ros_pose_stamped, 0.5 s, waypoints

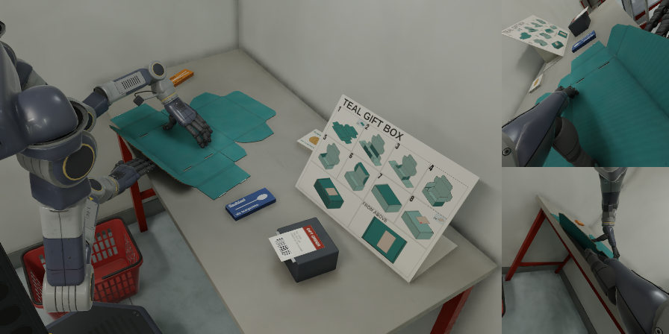R 303 118 785, 31 19 -93, 80 48 36, 26, tips 55 104 74, 26 140 102, 4 150 107, -17 141 102, -40 123 85. L 553 206 796, 2 -2 -100, -27 96 -2, 96, tips 16 37 105, 21 -130 107, 4 -131 107, -13 -131 104, -31 -125 83. Base. Camera -60 -914 1774, 47 59 -66, 78 -62 0
right_pose: {position: {x: 0.3028, y: 0.1177, z: 0.7847}, orientation: {x: 0.485, y: 0.855, z: 0.160, w: 0.090}}
right_gripper: {position: 0.0258}
right_thumb: {thumb_x: 0.0550, thumb_y: 0.1038, thumb_z: 0.0742}
right_index: {index_x: 0.0263, index_y: 0.1396, index_z: 0.1017}
right_middle: {middle_x: 0.0042, middle_y: 0.1496, middle_z: 0.1068}
right_ring: {ring_x: -0.0173, ring_y: 0.1415, ring_z: 0.1019}
right_little: {little_x: -0.0402, little_y: 0.1232, little_z: 0.0851}
left_pose: {position: {x: 0.5525, y: 0.2063, z: 0.7963}, orientation: {x: -0.137, y: 0.991, z: -0.009, w: 0.008}}
left_gripper: {position: 0.0960}
left_thumb: {thumb_x: 0.0156, thumb_y: 0.0373, thumb_z: 0.1049}
left_index: {index_x: 0.0212, index_y: -0.1303, index_z: 0.1069}
left_middle: {middle_x: 0.0044, middle_y: -0.1310, middle_z: 0.1071}
left_ring: {ring_x: -0.0126, ring_y: -0.1311, ring_z: 0.1043}
left_little: {little_x: -0.0307, little_y: -0.1252, little_z: 0.0831}
base: {forward: 0.0000, left: 0.0000, turn_left: 0.000}

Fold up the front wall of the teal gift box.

right_pose: {position: {x: 0.3236, y: 0.1060, z: 0.8039}, orientation: {x: 0.480, y: 0.863, z: 0.137, w: 0.076}}
right_gripper: {position: 0.0267}
right_thumb: {thumb_x: 0.0549, thumb_y: 0.1038, thumb_z: 0.0742}
right_index: {index_x: 0.0271, index_y: 0.1435, index_z: 0.0969}
right_middle: {middle_x: 0.0044, middle_y: 0.1539, middle_z: 0.1010}
right_ring: {ring_x: -0.0183, ring_y: 0.1459, ring_z: 0.0950}
right_little: {little_x: -0.0401, little_y: 0.1232, little_z: 0.0847}
left_pose: {position: {x: 0.5502, y: 0.2050, z: 0.7861}, orientation: {x: -0.137, y: 0.991, z: -0.004, w: 0.001}}
left_thumb: {thumb_x: 0.0137, thumb_y: 0.0347, thumb_z: 0.1075}
left_index: {index_x: 0.0212, index_y: -0.1303, index_z: 0.1070}
left_middle: {middle_x: 0.0025, middle_y: -0.1280, middle_z: 0.1110}
left_ring: {ring_x: -0.0124, ring_y: -0.1319, ring_z: 0.1040}
left_little: {little_x: -0.0305, little_y: -0.1253, little_z: 0.0830}
base: {forward: 0.0001, left: -0.0001, turn_left: 0.000}
